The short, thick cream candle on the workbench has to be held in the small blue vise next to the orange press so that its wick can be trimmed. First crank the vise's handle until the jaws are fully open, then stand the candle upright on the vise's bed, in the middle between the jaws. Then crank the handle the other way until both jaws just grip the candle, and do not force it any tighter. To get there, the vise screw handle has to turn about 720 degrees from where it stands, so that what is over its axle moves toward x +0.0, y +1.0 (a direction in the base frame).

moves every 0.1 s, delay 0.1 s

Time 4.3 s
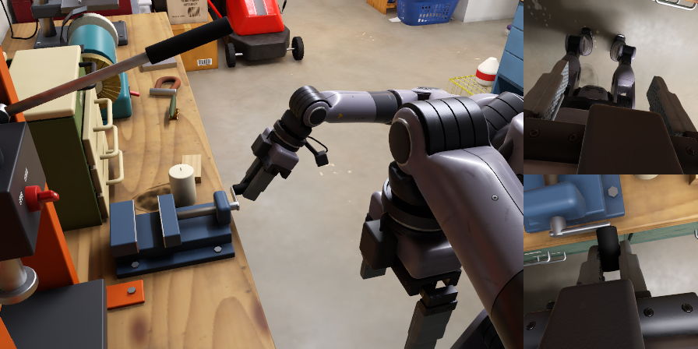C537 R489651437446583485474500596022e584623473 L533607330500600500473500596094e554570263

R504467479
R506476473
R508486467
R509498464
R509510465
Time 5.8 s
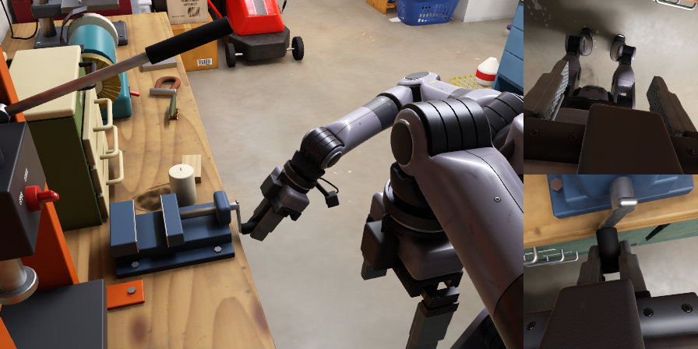C537 R493665422444581485474500596021e580616475 L534607329500600500473500596094e554570263

R492492535
R492480531
R494469523
R496463514
R499460504
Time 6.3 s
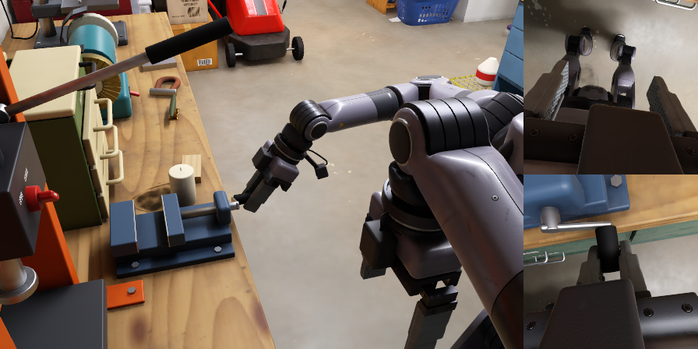C537 R489657437445582485474500596022e585618475 L533607329500600500474500596094e554570263

R501459495
R503464485
R505470478
R507479471
R509488466
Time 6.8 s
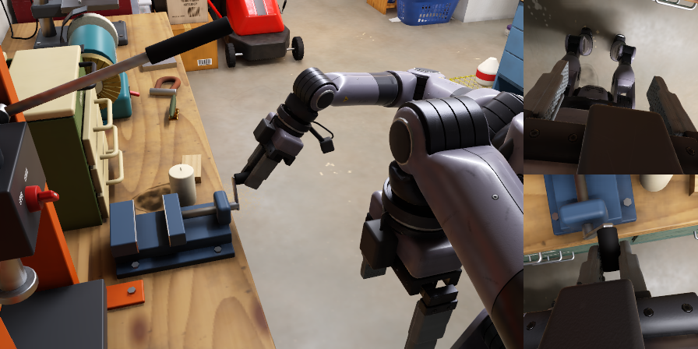C537 R491639430445582486474499597022e579613476 L533606330500600500474500596094e554570263

R510501464
R510513466
R508524472
R506533479e493488501
R504538488e496491501
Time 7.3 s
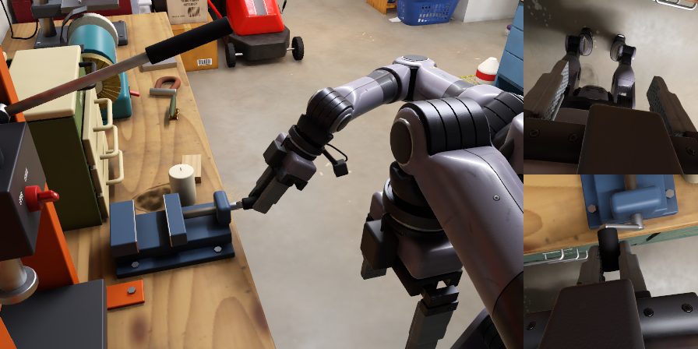C537 R495644415444582486474499597022e574607476 L534606329500600500473500596094e554570263

R502540497e498496500
R499538507e504502501
R498535515e509506501
R496528521e513509501
R495520523e513510501
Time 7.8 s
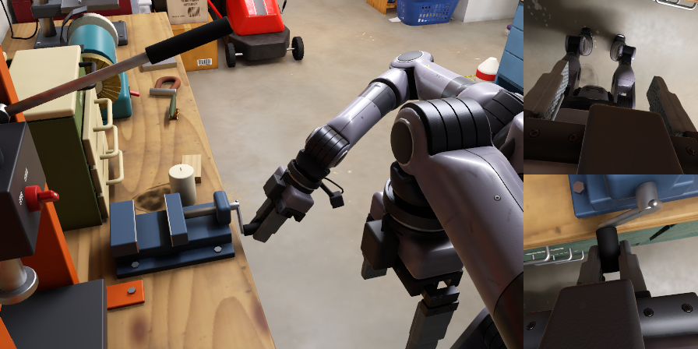C537 R494662417444581485474500596021e574606476 L534606329500600500474500596094e554570263

R495511522e511507501
R496505518
R497501513
R497499510
hold
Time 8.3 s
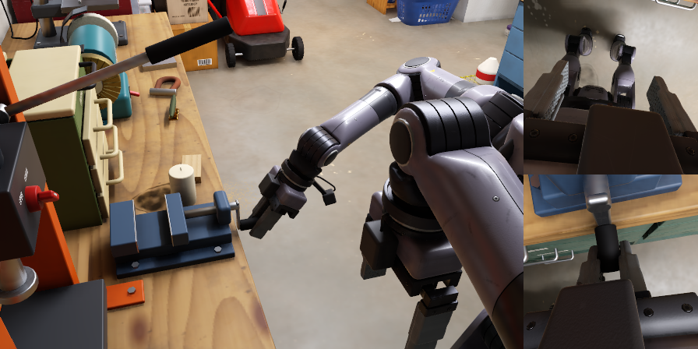C537 R492667425445582485474500596022e579609477 L533606329500600500473500596094e554570263

hold
R499499503
hold
R499499503500500500518
hold
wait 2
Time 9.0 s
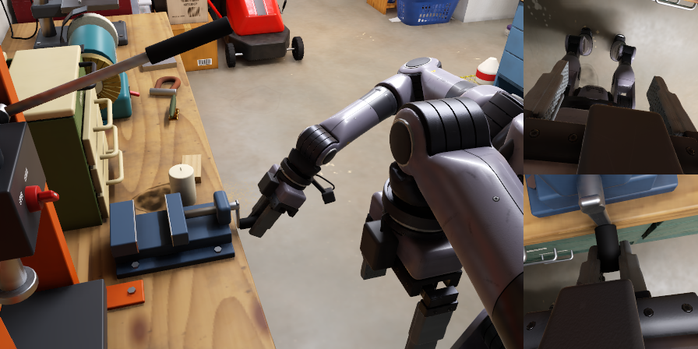C537 R492666426445582485474500596040e580609477 L534606329500600500474500596094e554570263

hold
hold
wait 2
R506490502
R512478505500501500500
R510467512500504500500
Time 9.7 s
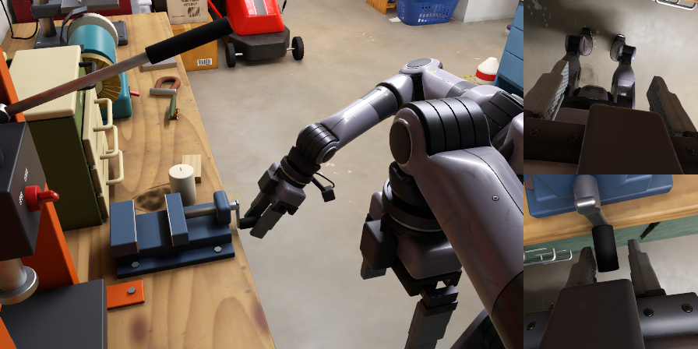C537 R493665427445582485474500596040e581610477 L533607329500600500474500596094e554570263

R500461518500506500528
R485461522500507500500
R473466525500507500500
R464473526500507500500
R460480525500507500500
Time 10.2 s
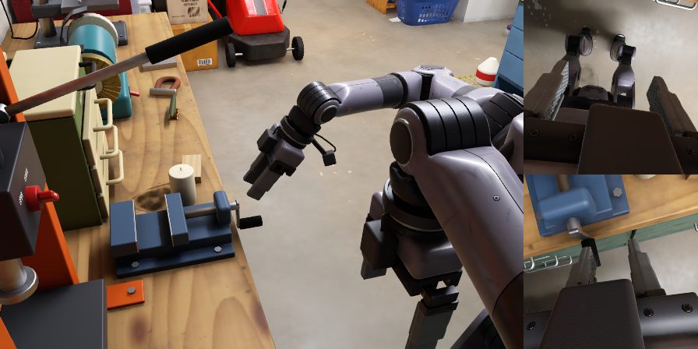C537 R490646436444582490483500599040e583612476 L534606329500600500473500596094e554570263

R459493519501507500500
R462505513501507500500
R470512507500507501500
R480512504500506501500
R491508501500504500500
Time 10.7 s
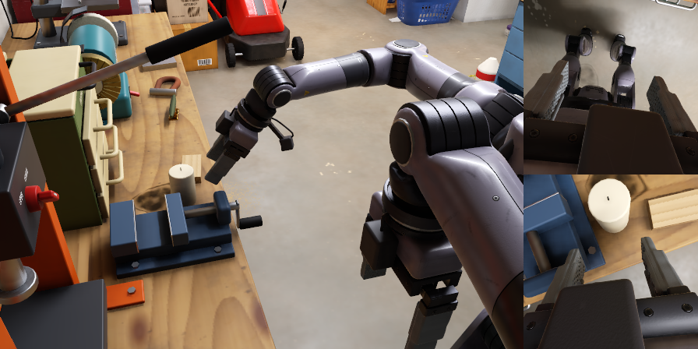C537 R470644445443582497496500600068e567598475 L533607329500600500473500596094e554570263

R497504500
hold
hold
R485506499500501500500
R469512499500503500500
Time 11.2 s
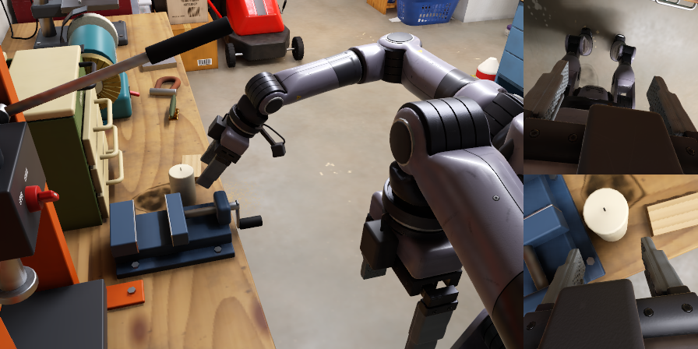C537 R467646445443582499499500600068e564595475 L534606329500600500473500596094e554570263

R464514500500504500500e461466479
R468512501500504500493e464470477
R477506502e475481482
R486505501
R494503501500500501504
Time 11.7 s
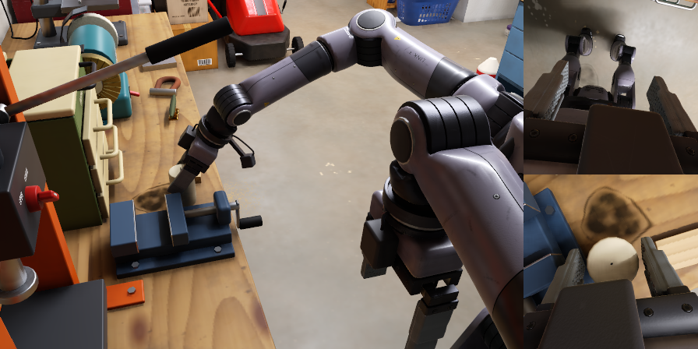C537 R452651445443582502505500600068e548581465 L534606329500600500474500596094e554570263

R498500500500500501493
hold
hold
R500500501500500500504
R500500500500500500493
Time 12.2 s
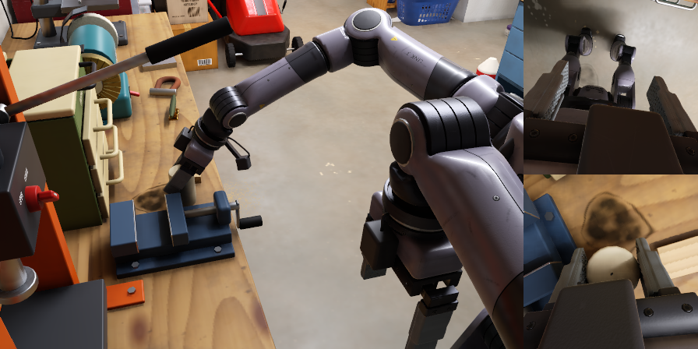C537 R450652445443582503505500600054e546581464 L534606329500600500473500596094e554570263

hold
R500500500
R500500500500500500504
hold
R500500500500500500504
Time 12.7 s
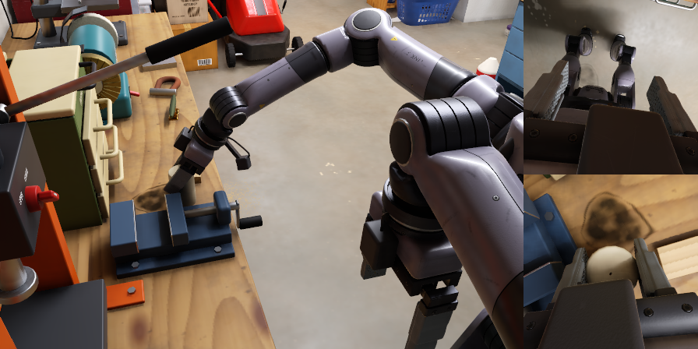C537 R450652445443582503505500600052e546581464 L534606329500600500473500596094e554570263

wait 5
R500489500
R500476499500498500500
R499461495500495500500
R497454490500493500500
R493459475500492500500
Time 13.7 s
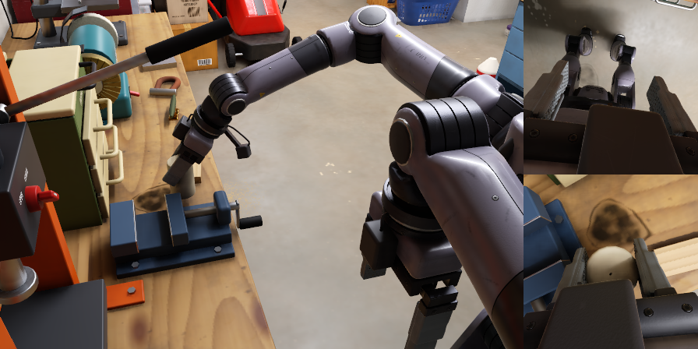C537 R450641444443582500500500600052e549578465 L534606329500600500473500596094e554570263

R489472461501492500500
R486486451501492500500
R486496449500492500500e477490477
R488501453499492500500
R491502461499492500500
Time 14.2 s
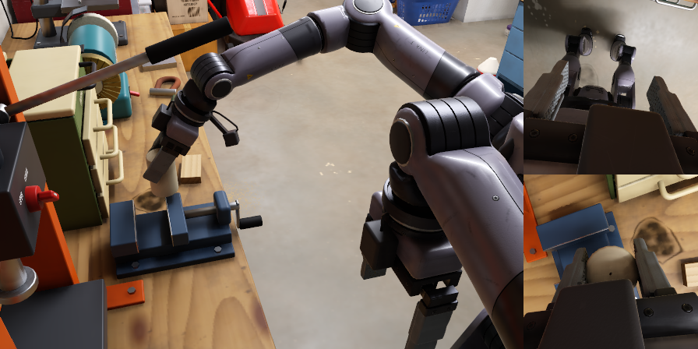C537 R445631425443582493487500599052e541572457 L533607329500600500474500596094e554570263

R493505472500491500500
R496509482500492500500
R498507492500495501500
hold
hold
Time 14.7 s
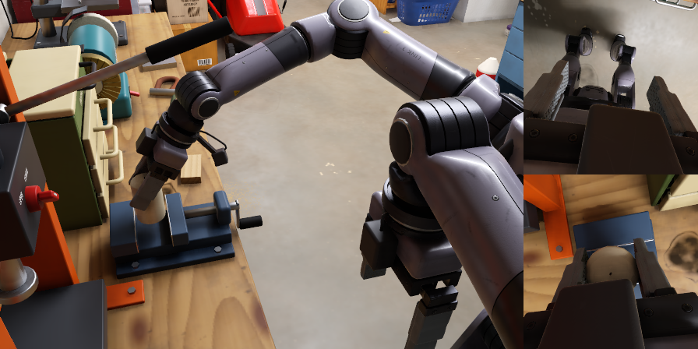C537 R441634411445582485474500597052e535572451 L533607329500600500474500596094e554570263

hold
R500509501
R500518501
R500519501e496501496
R500514500e496498495
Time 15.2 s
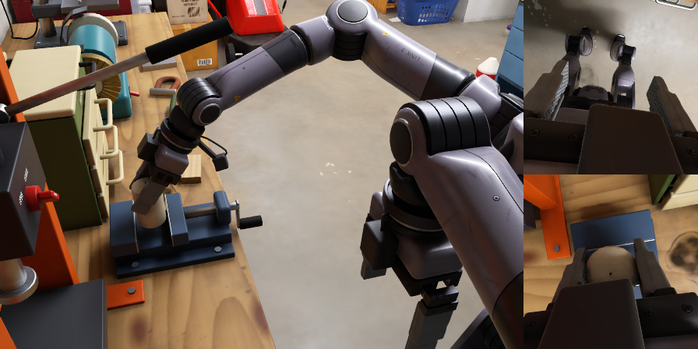C537 R442638411444582485474500597052e534573450 L534606329500600500473500596094e554570263

R500509500
R500506501
hold
R501501500
hold
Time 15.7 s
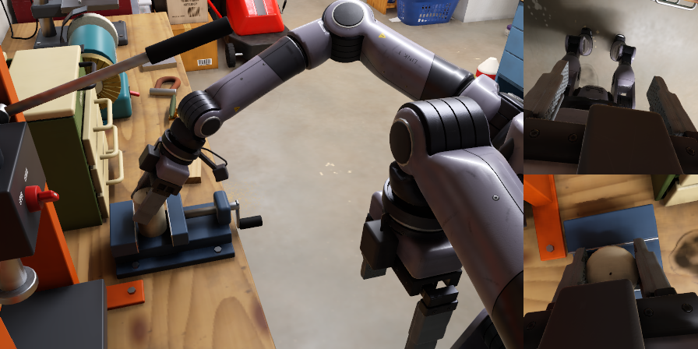C537 R441642411444582485474500596052e533573449 L534607329500600500474500596094e554570263

R501501500500500499500
R500501500
hold
R500501500500500500528
hold
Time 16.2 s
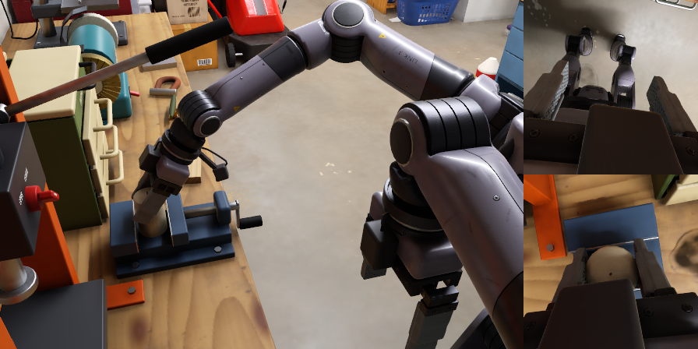C537 R442642411445582485474500597052e533573449 L534606329500600500473500596094e554570263

hold
hold
hold
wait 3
R511493503
R524487506
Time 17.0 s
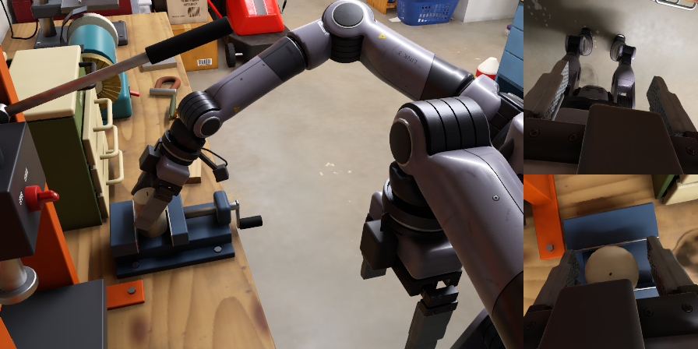C537 R442642411445582485474500597080e533573449 L534606329500600500473500596094e554570263

R537485510
R545489512
R549496513
R550502514
R547504512e541547533
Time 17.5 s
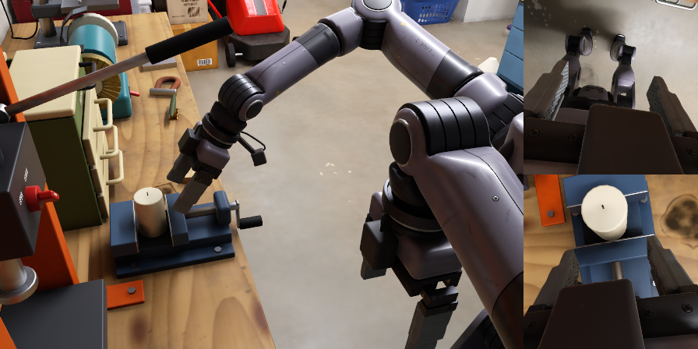C537 R461637417444582485474500597080e549573464 L534607329500600500473500596094e554570263

R544504510500500499460e539567526
R544507510500500499460e539581516
R547512511500500499460e542582505
R542523513e542566497
R531536510e538547494
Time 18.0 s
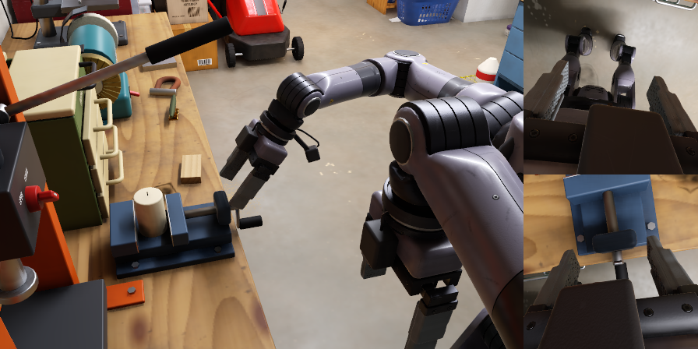C537 R485640422444582484473501596080e571608475 L533606329500600500473500596094e554570263

R516543506501500500500
R506544502
R499539501500500500464
R497531500
R497521500
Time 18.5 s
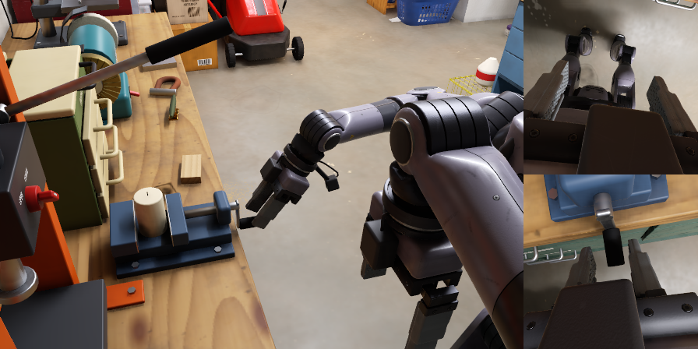C537 R493660425444582485473500596040e584623473 L534606329500600500474500596094e554570263

R499513500
R500507500
hold
hold
R500500500501500500486
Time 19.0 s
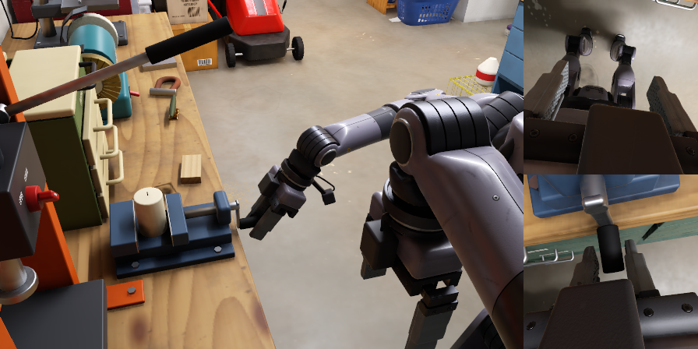C537 R492667425444582484474500596033e584624472 L534607329500600500474500596094e554570263

hold
hold
hold
R502499493
R504497485
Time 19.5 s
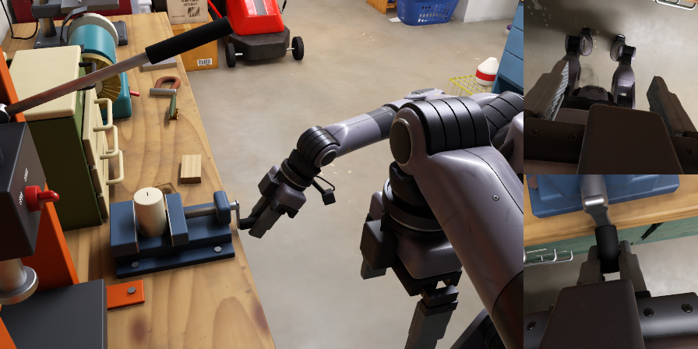C537 R492667425444582485474500596022e583624472 L534607329500600500473500596094e554570263

R506490477499500500508
R507482474500500500508
R507473476
R505467482
R503463491
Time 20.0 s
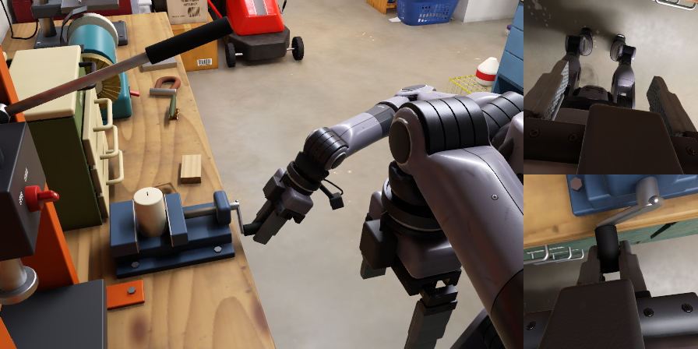C537 R495661415445582485474500597022e578621473 L533607329500600500474500596094e554570263

R500462499
R498464507
R496467513
R494471520
R492478526
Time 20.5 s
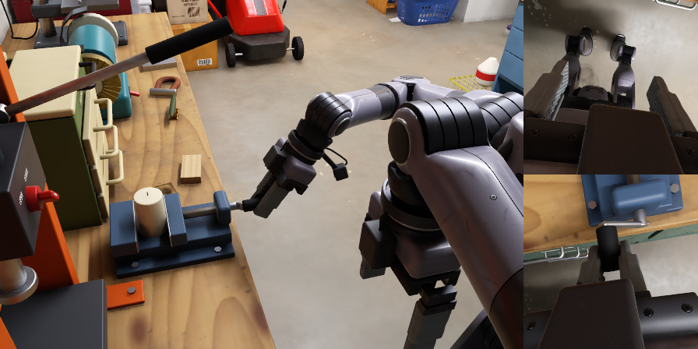C537 R495642418446583485474500596022e575618474 L533607329500600500474500596094e554570263

R491489532
R491501534
R491514532
R492525529
R494532521
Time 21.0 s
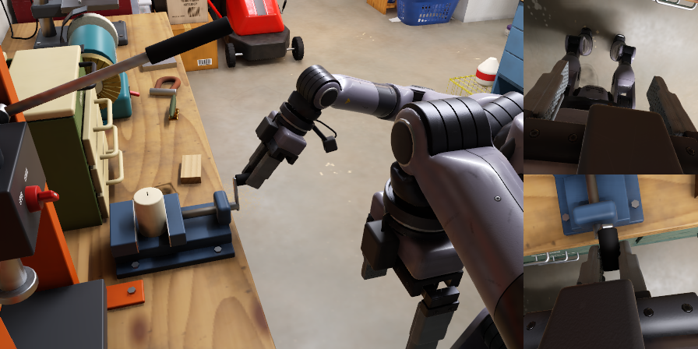C537 R490641432445582484474501596022e580625472 L534606329500600500473500596094e554570263

R497536513
R499538503
R502539494e509505499
R505535484e506498502
R507529477e501490505
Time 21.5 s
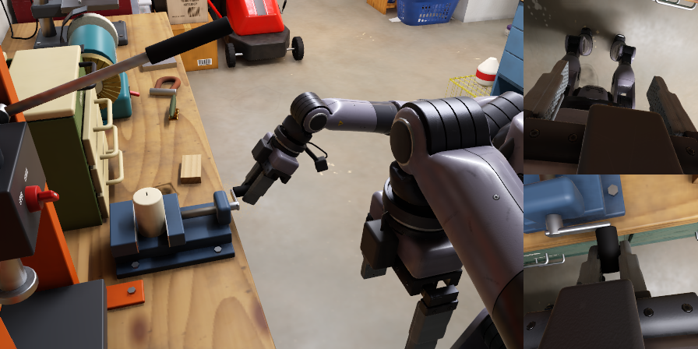C537 R489657437444581485474500597021e585629470 L534607330500600500473500596094e554570263

R508519473e496486506
R508510474e495491504
R507504479
R505500485
R503499491
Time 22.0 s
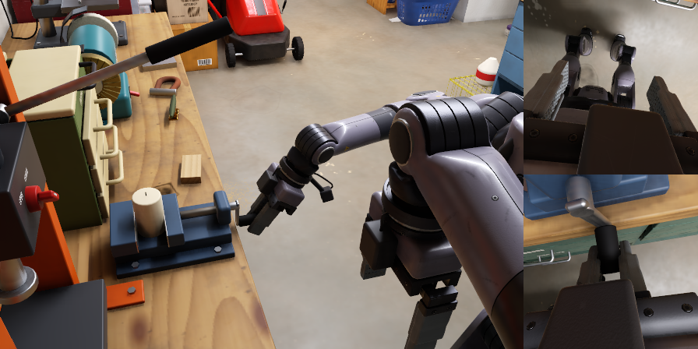C537 R492667426445582485474500597022e584625472 L533607329500600500473500596094e554570263

R502498495
hold
hold
R502498494
R503497491
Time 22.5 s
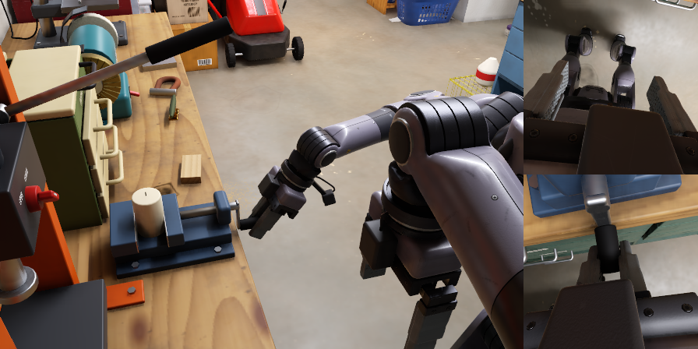C537 R492667425445582485474500596022e583625472 L533607329500600500473500596094e554570263

R503497492
hold
hold
hold
R503497492
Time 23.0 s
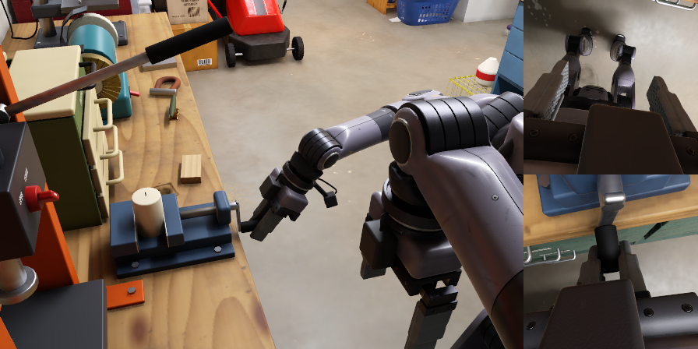C537 R493666423445582485474500597021e582625472 L533607329500600500473500596094e554570263

R504493486
R506486480
R506479478
R505472482
R504467487
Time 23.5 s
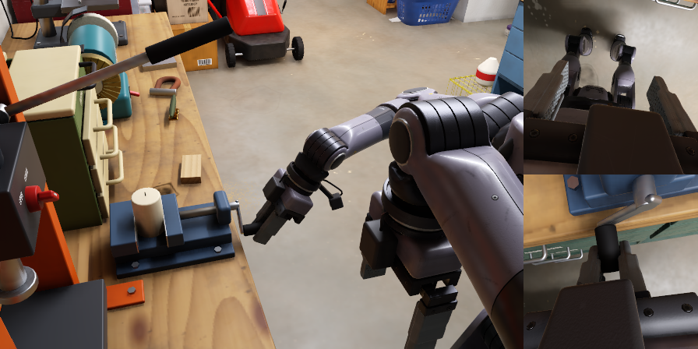C537 R495660415445582485474500597022e577622473 L533607329500600500473500596094e554570263

R502469494
R500473499
R500479501
R499484501
R500489499
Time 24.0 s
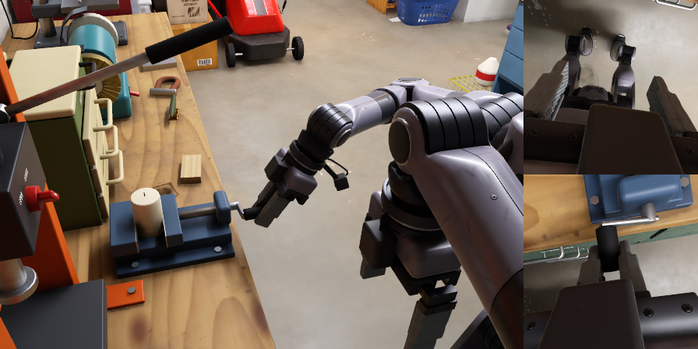C537 R495648414445582485474500596022e574618473 L533607330500600500474500596094e554570263

hold
hold
R500491499
R499488501
hold
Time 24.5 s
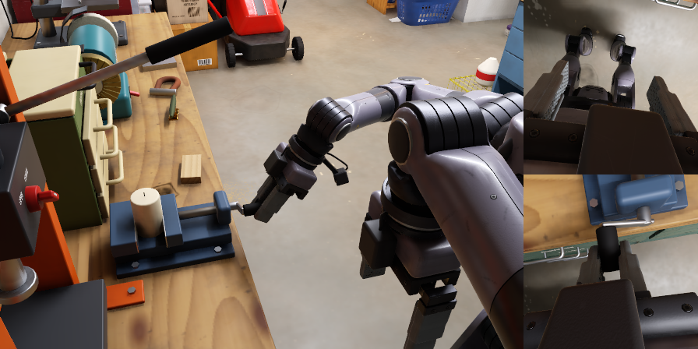C537 R495646415446583486474500597022e574618474 L533607330500600500473500596094e554570263

R500493499
hold
hold
R500495499499500501523
hold
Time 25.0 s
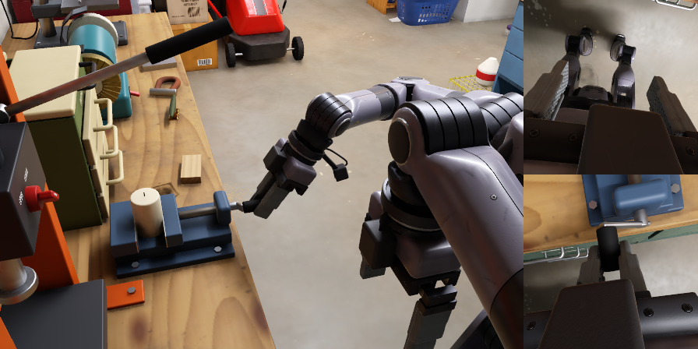C537 R495645415446583485474500596022e574618474 L533607330500600500473500596094e554570263

hold
hold
hold
hold
hold
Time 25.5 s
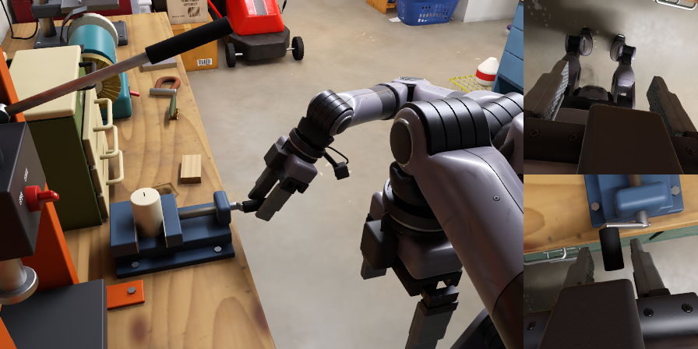C537 R495644415445582485474500596045e574618473 L534607329500600500474500596094e554570263

R507490502
R514478504
R519466504
R520459504
R518459504
